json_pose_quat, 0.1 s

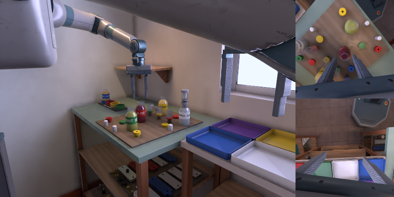R 541 -325 252, 0 0 -100, 0 100 0, 128. L 514 296 156, 0 0 -100, -92 40 0, 54. Base. Camera 133 -619 374, 41 88 -23, 90 -43 -3
{"right": {"position": [0.541, -0.325, 0.252], "rotation": [0.001, 0.000, -1.000, 0.000], "gripper": 0.128}, "left": {"position": [0.514, 0.296, 0.156], "rotation": [0.001, -0.550, 0.835, -0.002], "gripper": 0.054}, "base": [0.000, 0.000, 0.000]}

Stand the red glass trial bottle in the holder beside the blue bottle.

{"right": {"rotation": [0.000, 0.000, -1.000, 0.000]}, "left": {"rotation": [0.001, -0.550, 0.835, -0.001]}}
